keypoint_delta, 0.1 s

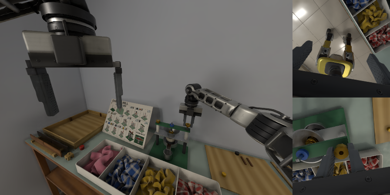R 244 321 497, 0 100 0, 91 0 -41, 27. L -118 74 185, 0 100 0, 96 0 29, 110. Base. Camera 1389, 0 30 95, 100 0 0

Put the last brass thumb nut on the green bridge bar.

R499501500524500489476500511 L500500500 B500500500
